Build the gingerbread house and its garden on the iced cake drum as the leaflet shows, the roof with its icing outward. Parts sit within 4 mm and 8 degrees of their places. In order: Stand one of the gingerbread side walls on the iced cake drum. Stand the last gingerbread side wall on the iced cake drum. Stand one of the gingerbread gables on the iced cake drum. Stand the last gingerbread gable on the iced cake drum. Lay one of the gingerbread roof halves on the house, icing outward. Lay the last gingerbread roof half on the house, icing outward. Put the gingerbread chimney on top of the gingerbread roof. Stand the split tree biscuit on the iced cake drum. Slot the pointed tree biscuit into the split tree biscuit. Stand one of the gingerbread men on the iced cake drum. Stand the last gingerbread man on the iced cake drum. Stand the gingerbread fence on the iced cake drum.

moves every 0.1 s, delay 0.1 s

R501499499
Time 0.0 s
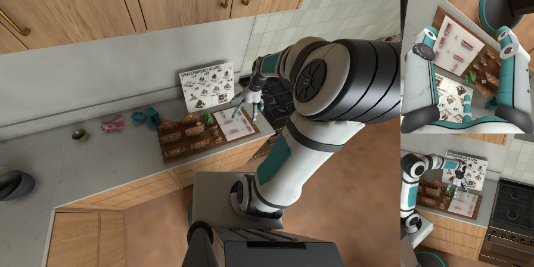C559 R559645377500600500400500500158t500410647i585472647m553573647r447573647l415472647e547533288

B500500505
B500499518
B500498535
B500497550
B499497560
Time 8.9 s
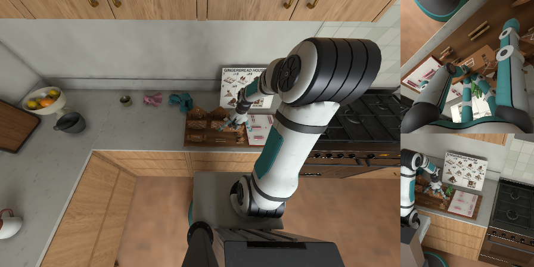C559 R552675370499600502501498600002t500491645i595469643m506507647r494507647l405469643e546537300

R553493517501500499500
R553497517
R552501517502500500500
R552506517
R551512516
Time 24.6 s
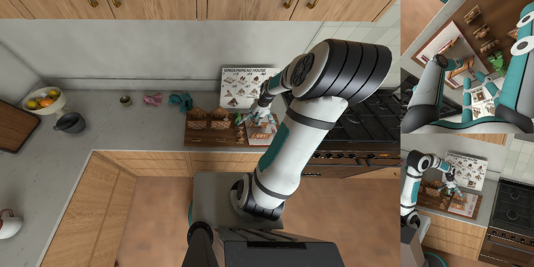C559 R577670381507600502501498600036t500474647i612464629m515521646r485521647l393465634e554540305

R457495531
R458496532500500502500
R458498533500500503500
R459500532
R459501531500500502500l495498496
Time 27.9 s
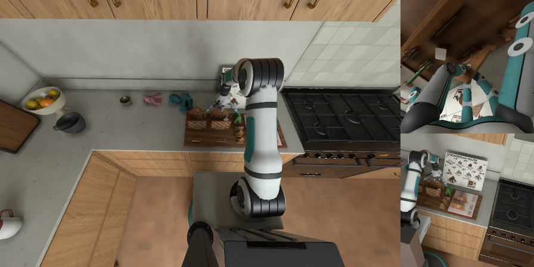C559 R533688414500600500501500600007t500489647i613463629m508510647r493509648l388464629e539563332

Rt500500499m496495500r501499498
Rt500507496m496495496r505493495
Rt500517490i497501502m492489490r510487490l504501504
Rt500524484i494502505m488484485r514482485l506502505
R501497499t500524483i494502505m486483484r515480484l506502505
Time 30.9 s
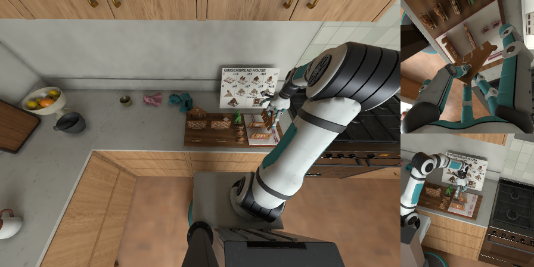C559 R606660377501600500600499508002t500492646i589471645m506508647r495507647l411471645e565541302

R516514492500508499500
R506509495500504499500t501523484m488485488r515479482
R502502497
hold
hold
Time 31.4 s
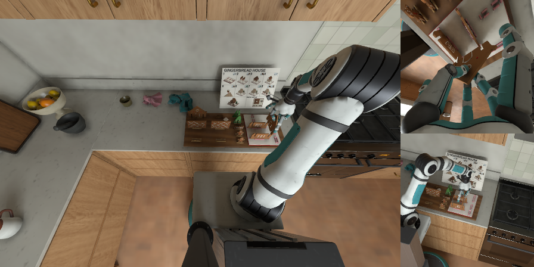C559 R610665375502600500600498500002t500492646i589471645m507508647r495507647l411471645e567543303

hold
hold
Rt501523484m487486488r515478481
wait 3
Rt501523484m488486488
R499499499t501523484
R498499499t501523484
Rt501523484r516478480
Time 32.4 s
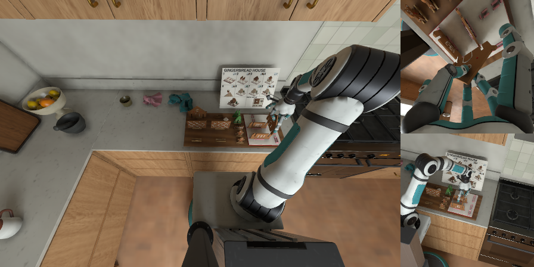C559 R610664375502600500600498500002t500492646i589471645m506508647r495507647l411471645e567543303

Rt501523484m488486489
Rt501523484
R500500499t502523484
R500506499498500501500t502523484
R501513499497499501500t502523484
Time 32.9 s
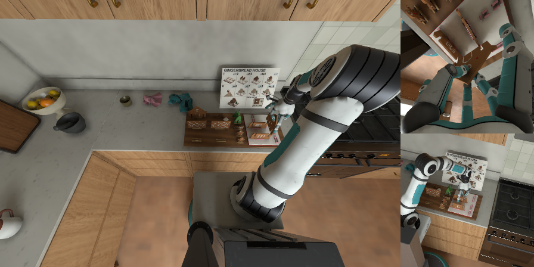C559 R610665375502600500600498500002t500492646i589471645m507508647r495507647l411471645e567543303

R501517499t502523484r515477480
R500516499499500500500t502523484
R500515499t502523484m488487489
R500516499t502523484
R500516499t502523484r516477480
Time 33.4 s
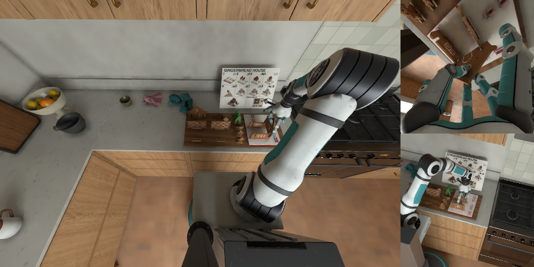C559 R610673375501600496600499500002t500492647i589471645m507508647r495507647l411471645e570547308

R500516499t502523484
R500516499t502523484
R499516499t502523484
R499514499t502523484r516477479
R500510499t502523484
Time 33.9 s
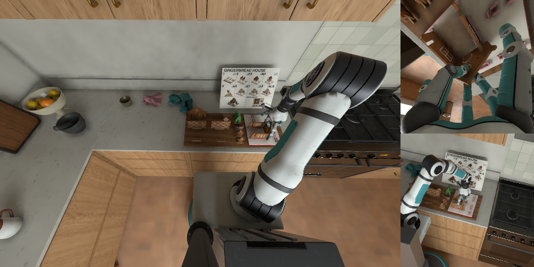C559 R610683375501600496600499500002t500492647i589471645m507508647r495507647l411471645e572550313

R500505498t502523484
Rt502523484
Rt502523484
Rt502523484
R500501499t502523484m488488490
Rt502523484
Rt502523484
Rt502523484
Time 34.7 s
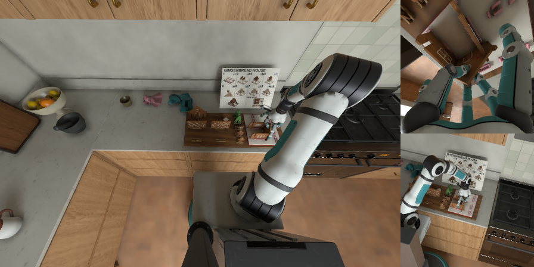C559 R610685375501600496600499500003t500491647i589471645m507508647r495508647l411471645e573552314

Rt502518489m491491493r513482485
R500500499t501506497m497497498r505493496
Rt500499500m500501500r500501500
R500500499
Rt500500499m500500499r500500499
R500499499t500500499m500500499r500500499
R500496499t500497499i502500499m501502499r499502499l498499499
R500489499t500493499i509497495m503505499r496505499l491497496
R500482499t500490500i513496493m504507500r495507500l487496493
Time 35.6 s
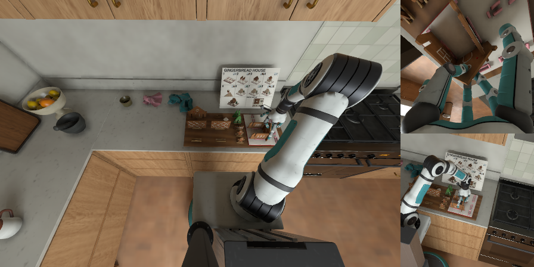C559 R610685375501600496600499500008t500488647i589471645m508510647r494510647l410471644e573552314

R500474498500499500500t500489500i517495489m506509500r493509500l487496492
R497469499500497500500t500491500i514496490m506508500r494508500l488496491
R486468503500493500500m504505500l489496491
R472471507500489501500i506498495l492497493
R458479512500486501500l495498496
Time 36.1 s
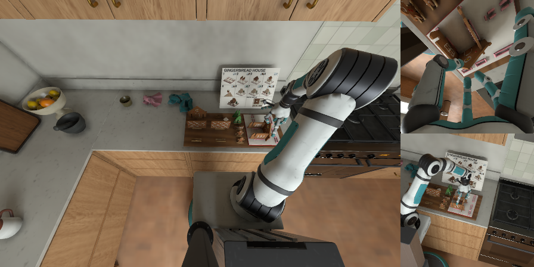C559 R608672376501600497600499506033t500475646i609465632m515520646r486520646l392465634e568546308

R450487515500484500500i503499498
R448494518500482500500
R448499517500481501500
R449501516501481501500
R450502516501481501500
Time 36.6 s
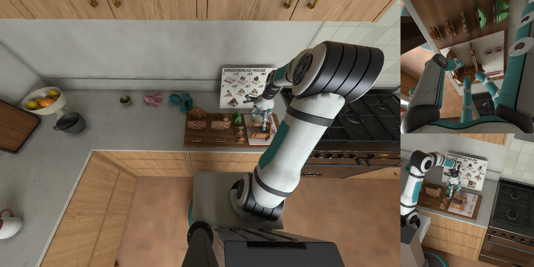C559 R583665384502600497593499536035t500474646i613463629m516521646r485521647l387463629e557542307

R452502516500481501500
R453503516500481501500
R453503516501481502500
R452503514501481502500
R452503514501481501500
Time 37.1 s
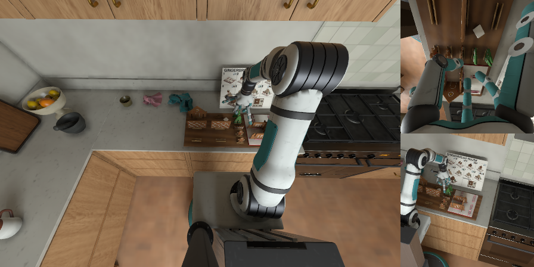C559 R556667393502600498575500567035t500474646i613464629m516521646r485521647l387463629e548544312

R452503514501481501500
R453503515500481501500
R453502515500481501500
R452502515501481501500
R451502515501481501500
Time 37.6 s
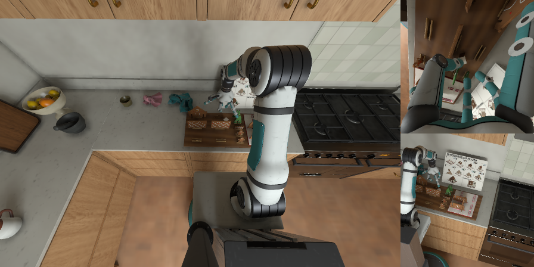C559 R527669402501600499543500590035t500474646i613464629m516521646r485521647l387463629e535550319

R450503516500481501500
R450505517500482501500
R450508517501483501500
R453509516501485501500
R465509512501489501500
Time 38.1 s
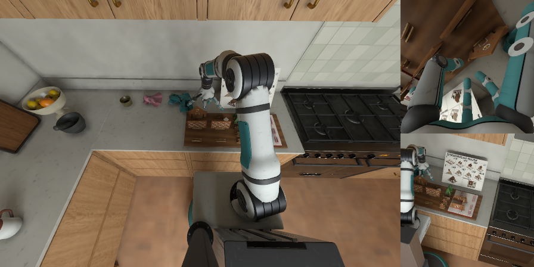C559 R502672410501600499513500599035t500474646i613464629m516521646r485521647l387463629e526558326

R478508507500493501500
R490505503500496501500
hold
R501498499501500501500
hold
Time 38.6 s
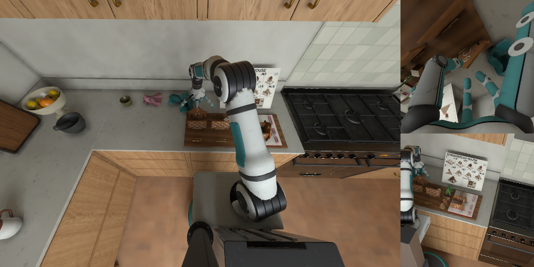C559 R491676414500600499501501600035t500474646i613464629m516521646r485521647l387463629e520565330

hold
hold
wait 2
R502499499
hold
hold
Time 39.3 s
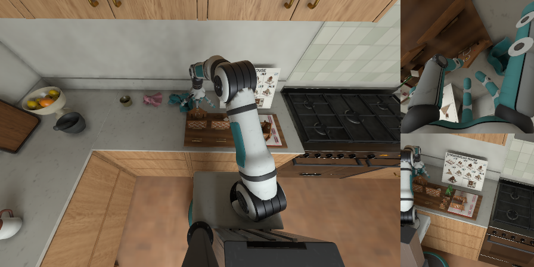C559 R491676415500600500501500600035t500474646i613464629m516521646r485521647l387463629e521564329

hold
R501507498t500502500m498498500r502497500
R501515499t500504500m497496500r503496500
R501521499r503496500
R501522499t500504501m497496500r503496500
R501517499t500504501m497496500r503496500
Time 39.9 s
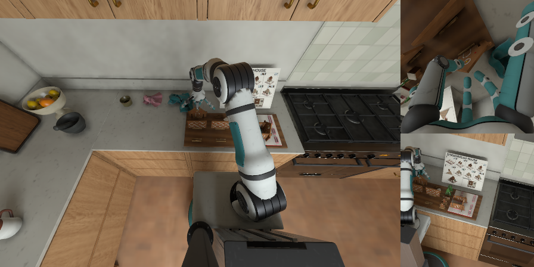C559 R491682415500600500501500600028t500477646i613464629m513518647r488518647l387463629e520567331

R501511499t500504500m497496500r503496500
R501505499t500506500m497496500r503495500
Rt500506500m497496500r503495500
Rt500505500m497496500r503495500
Rt500506500m496496500r504495500
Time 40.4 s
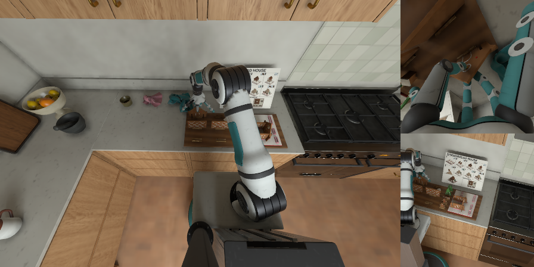C559 R491688415500600500501500600014t500485647i613464629m509512647r491512647l387463629e519570333

Rt500506500m496495500r504495500
Rt500506499m496495499r505494501
Rt500500499m495494501r502497499
Rt500506496m495495496r505493495
Rt500516490i497501503m491489490r510487488l503501502
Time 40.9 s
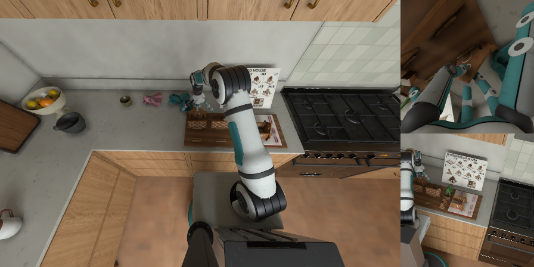C559 R491688415500600500501500600005t500489648i613464629m507508649r494508650l387463629e519570333

Rt500524485i494502505m487484484r514482484l506502505
Rt500524483i494502505m486482483r515481483l506502505
Rt500523484i494502505l506502505
R501497499i494502505l506502505
R501490499500501500500i494502505l506502505
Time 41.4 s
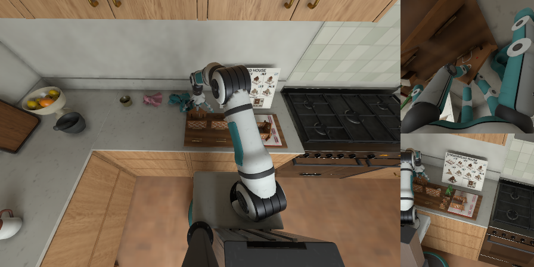C559 R491688415500600500501500600002t500491646i607466635m506507647r495507648l394465635e519570333

R502482498500502500500i494502504r514480483l506502504
R506470497500506500500i495501503l506502504
R512460496501512500500
R522458490501516500500i495502503l505502503
R532462485500518499500
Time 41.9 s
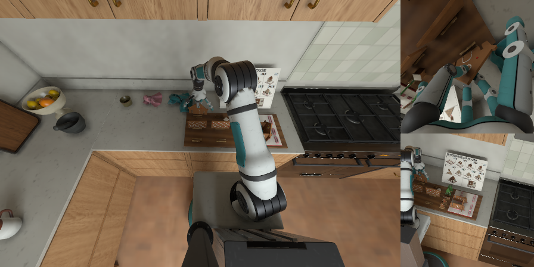C559 R493676414500600501511499599002t500491646i599468640m506507647r495507648l402468641e522563329

R539470482500518499500i495502503m486483485
R543478482500518499500
R544486482500519499500i497501501l502501501
R544490482500519499500
R543494482500518499500t500522485i498500501
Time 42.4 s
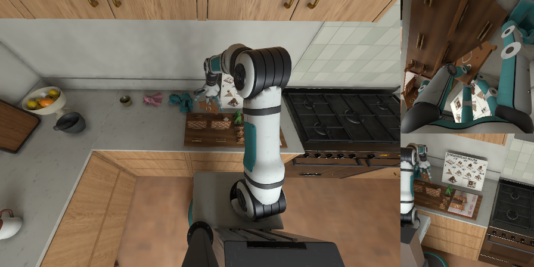C559 R513662406501600501544498590002t500491646i593470644m506507647r495507648l406470643e531549318

R543495482500518500500i497501501l502500501
R543497482500519500500
R543497482500519499500
R542497482500519499500
R542496482501518499500
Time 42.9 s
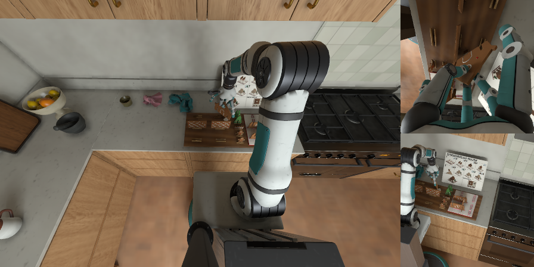C559 R536660397502600501572498569002t500491646i589471645m506507647r495507648l409470645e540543310

R542497481501518499500
R543497481500519499500
R544498481500519499500
R545499481500518499500
R546500481500518499500
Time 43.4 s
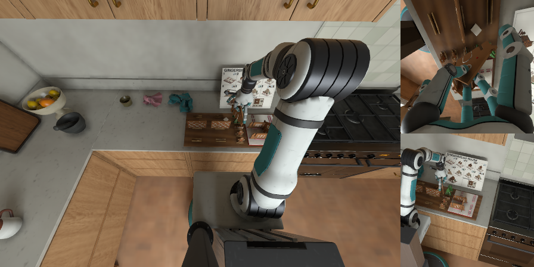C559 R559659388504600501592496540002t500491646i589471645m506507647r495507648l409470645e548539303

R547501480500518499500
R547504479501518499500
R544507480501516499500
R532511486500512499500
R519513492500508499500
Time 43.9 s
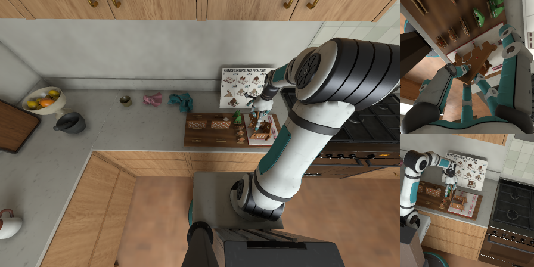C559 R583661378505600501600495508002t500491646i589471645m506507647r495507648l409470645e555538299

R508508497500504499500
R502502498
hold
hold
hold
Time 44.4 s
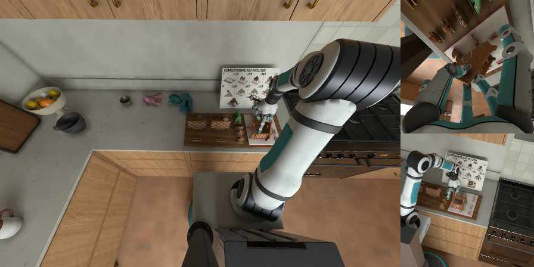C559 R588665376506600500600494501002t500491646i589471645m506507647r495507648l409470645e557539301

hold
Rm486484486r515479482
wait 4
R499500499
hold
hold
hold
R500505497499499502500
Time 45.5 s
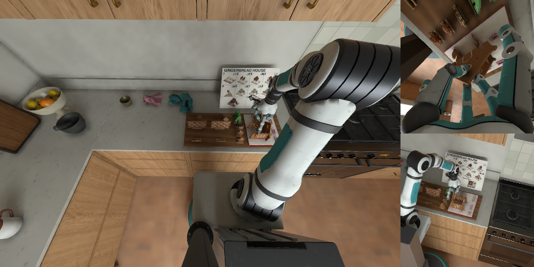C559 R588665376506600500600494501002t500491646i589471645m506507647r495507648l409470645e557539301

R500511496497499503500
R500515498
R500516499499499501500
R500515498
R500515498
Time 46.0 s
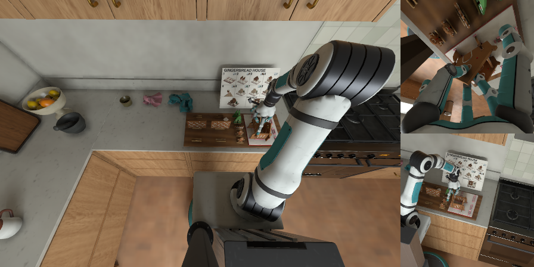C559 R587671375503600497600497502002t500491646i589471645m506507647r495507648l409470645e559541305

R500515499
R500515499
R500515500
R500515499
R500513499
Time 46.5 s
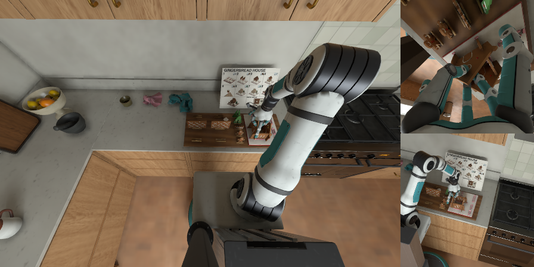C559 R587680375503600497600497503002t500491646i589471645m506508647r495507648l409470645e561545310

R500510499
R500506499
hold
hold
hold
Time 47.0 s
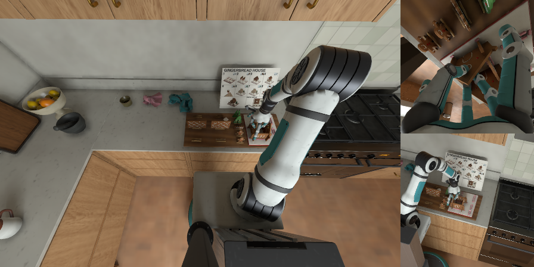C559 R587685375503600497600497503002t500491646i589471645m506508647r495507648l409470645e562547313

hold
R500498499t500512493m493492494r508489492
Rt500501500m500499500r500499500
Rt500499500m500501500r500501500
Rm500500499r500500499
R501498498t500500499m500500499r500500499
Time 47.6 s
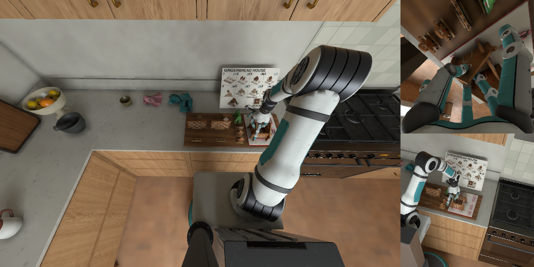C559 R587685375503600497600497503006t500489647i589471645m507509648r493509649l409470645e562547312

R501496498t500500499i502499499m500501499r500500499l499500499
R501490499t500496499i503499499m502503499r498503499l497499499
R500483499t500491499i513496493m504505499r495507499l488496493
R500476499t500488499i516495491m505508499r494508499l487496492
R498471499500498500500t500488500i515495490m506509500r493510500l490497493
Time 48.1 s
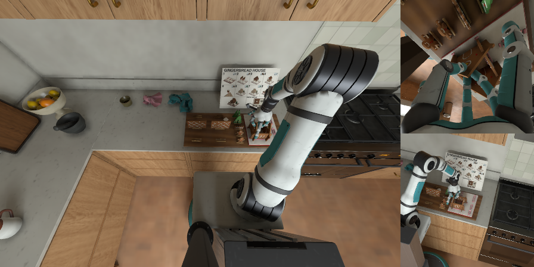C559 R588680375503600497600497503016t500483646i596469642m510512646r491512647l402468641e561545310

R491466500499493499500t500493501i511496491m505507500l493498495
R482465501498488499500i505498496l494498495
R469472504498484498500i506498494l494498495
R459483506498482498500i507498494
R456493505497482498500i504499496l496499496
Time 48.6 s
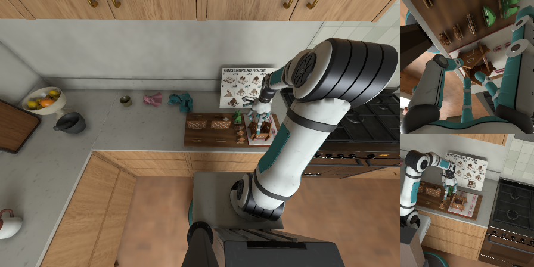C559 R578664376506600496597495522036t500474647i609464632m515520646r485521647l391465633e554539302

R457500504497482498500i502499498l497499497
R458503504497482498500
R458505504497482499500
R459506504498482499500
R461507505498483499500
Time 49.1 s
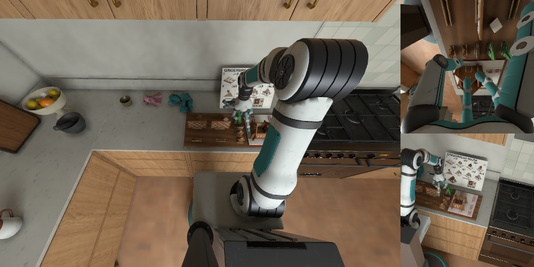C559 R554665379512599493584494554036t500474647i612463629m515521646r485521647l388464629e546539303

R462507505498482498500
R462508506497482498500
R462509505497482499500
R463509505498482499500
R462508505498482499500
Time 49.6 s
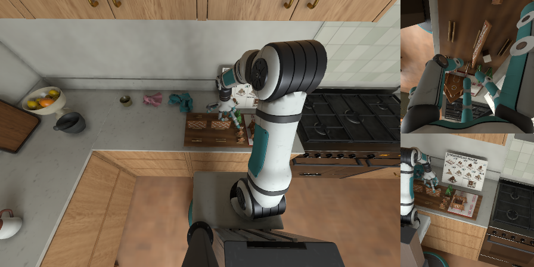C559 R533670382518598493561494579036t500474647i612463629m515521646r485521647l388464629e537542308

R461507505498483498500
R460508505498482498500
R460509505498482499500
R459509505497482499500
R458510504498482498500
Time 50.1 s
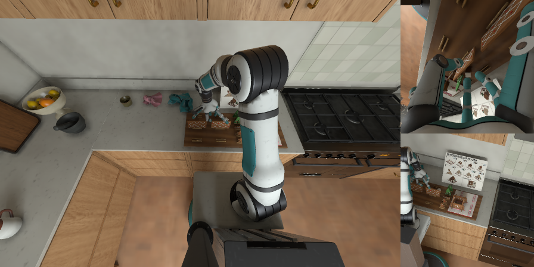C559 R509675386524597496528497596036t500474647i612463629m515521646r485521647l388464629e523549315

R457512504498483498500
R458513504498484499500
R469513504498488499500
R481511503499492500500
R492506501500496501500
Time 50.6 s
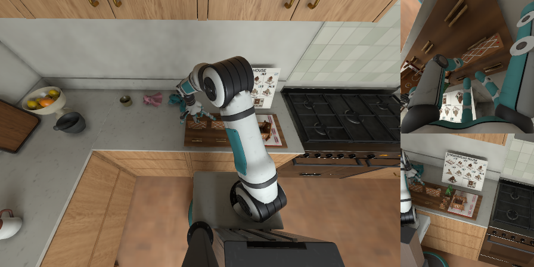C559 R492681388528596499504500600036t500474647i612463629m515521646r485521647l388464629e514556319

hold
R501499499
hold
hold
R501505499t500504499m498498500r503496499
R501511498t500506499m497497500r504495499
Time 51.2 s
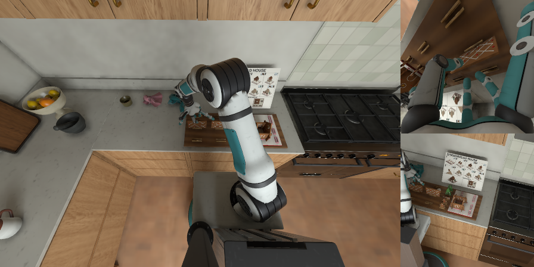C559 R490683388527596500501500600036t500474647i612463629m515521646r485521647l388464629e512558319

R502514498t500505500m497497500
R502514499t500504500m497496500r503496500
R501512499t500504500m497496500r502497500
R501508499t500505500m497496500r502497500
R501504499t500504500m497496500r503496500
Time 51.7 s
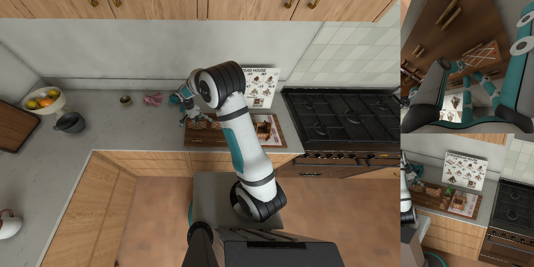C559 R490690388527596500502500600023t500481646i612463629m512516647r489515646l387464629e510561322

Rt500504500m497496500
Rt500505500m497496500r503496500
Rm497495500r503496500
Rt500505500m497495500r503496500
Rt500505500m497495500r503496500
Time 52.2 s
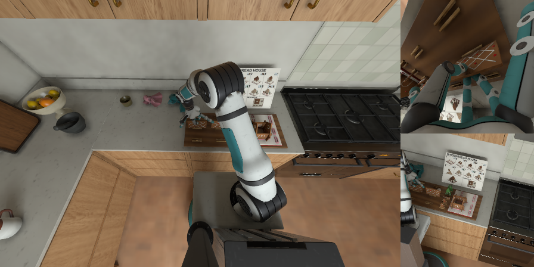C559 R490691388527596500502500600009t500488647i612463629m508511647r492510647l387464629e510562323

Rt500501500m495494501r504495500
Rt500505497m496495496r504496497l501500500
Rt500514491i495502504m491489490r508489491l505501504
Rt500522484i494502505m487484483r512484485l506502505
Rt500522484i494502505m487483484r513483485l506502505
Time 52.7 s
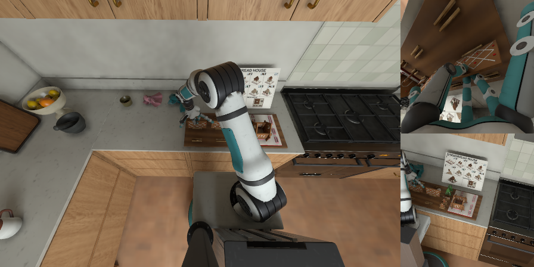C559 R490691388527596500502500600004t500490647i611464630m506507648r494507647l389464631e510562323

Rt500522484i494502505l506502505
Rt500521485i494502505m487483486l506502505
Ri494502504l506502504
Ri494502504l506502504
Ri494502504l506502504
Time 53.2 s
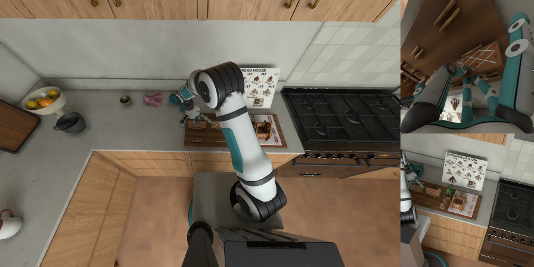C559 R490691388527596500502500600002t500491646i602467638m506507647r494507646l398467638e510562323

Ri493502504l507502504
Ri493502504l507502504
R501494499i494502503l506502503
R501486499500499499500i495502503l505502503
R501474499499499499500
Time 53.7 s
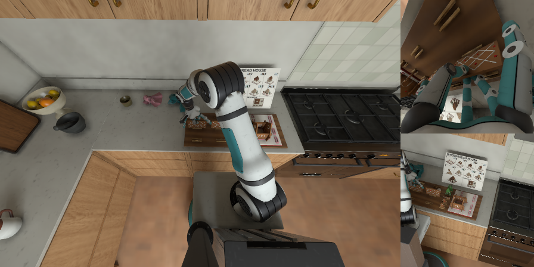C559 R490690388527596500502500600002t500491646i593470643m506507647r494507646l408470643e510561322

R501462499497500498500
R504453498496500498500
R509449496495500497500
R522452493494500497500
R536460490493500498500t500522485m488484487r513483486
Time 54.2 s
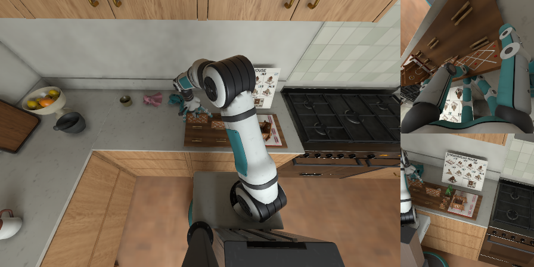C559 R493668387531595494501506600002t500491646i589471645m506507647r494507646l411471646e516552315

R547472488493500498500
R552483489493500498500
R553492489492500498500
R553499490492500498500
R554504490492500498500
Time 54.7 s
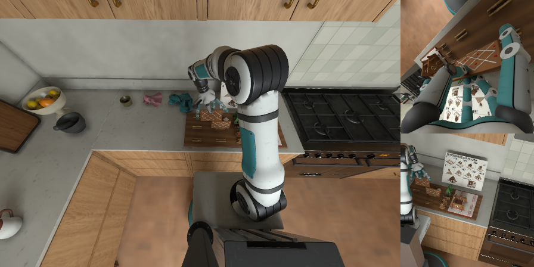C559 R518657382534592482501519598002t500492646i589471645m506508647r494508647l411471646e527545312

R555506490492500499500
R555506490492500500500
R556507489492500500500
R556509489493500500500t500522484r513482485
R555510489493501501500
